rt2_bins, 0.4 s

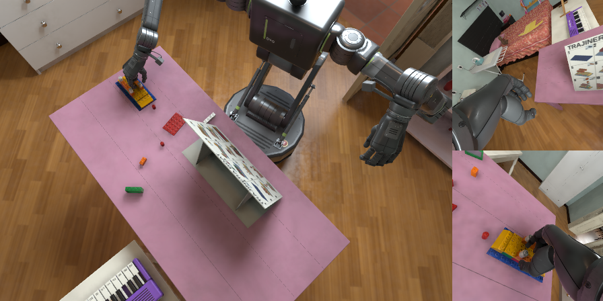R 442 -470 68, 1 0 -100, 96 -28 1, 19, tips 15 23 124, 15 71 125, 6 44 74, -10 40 66, -21 40 59. L 390 428 409, 0 0 -100, -97 -25 0, 26, tips 15 -26 124, 21 -67 126, 4 -67 125, -12 -68 122, -28 -70 109. Base. Camera 894 245 1223, -32 -18 -93, -54 84 3

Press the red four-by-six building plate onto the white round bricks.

0 128 128 143 128 128 128 205 128 128 128 128 128 128 128 128 128 128 128 128 128 127 129 128 128 128 128 128 128 186 128 128 128 128 128 128 128 128 128 128 128 128 128 128 128 128 128 128
